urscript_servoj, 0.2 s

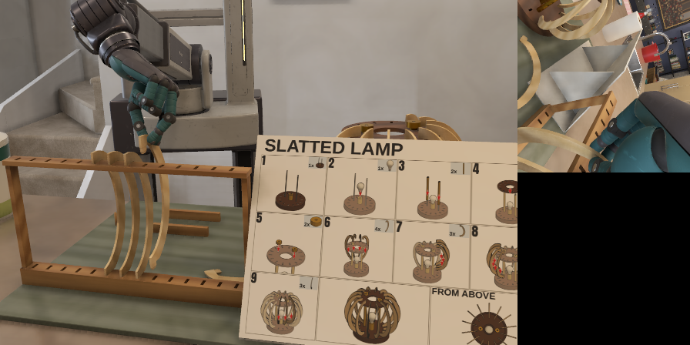R joints 4 104 196 33 -73 -89, 810 41 1193, 45 -12 -88, 26 97 0, 0, tips 15 41 122, 24 56 121, 7 55 122, -8 29 64, -17 31 57. Torso joints 709. Base. Camera 1697 202 1412, -95 1 -30, 2 100 -3
servoj([0.0696, 1.8213, 0.196, 0.5723, -1.2728, -1.5581])
rq_move(255)
set_thumb([0.015, 0.041, 0.122])
set_index([0.024, 0.056, 0.121])
set_middle([0.007, 0.055, 0.122])
set_ring([-0.008, 0.029, 0.064])
set_little([-0.017, 0.031, 0.057])
set_torso([0.709])
set_base([0.000, 0.000, 0.0000])

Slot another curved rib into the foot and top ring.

servoj([0.0696, 1.8380, 0.198, 0.5700, -1.2876, -1.5482])
set_thumb([0.017, 0.052, 0.118])
set_index([0.023, 0.052, 0.121])
set_middle([0.006, 0.050, 0.120])
set_ring([-0.008, 0.029, 0.063])
set_little([-0.017, 0.031, 0.058])
set_base([0.000, 0.000, -0.0001])
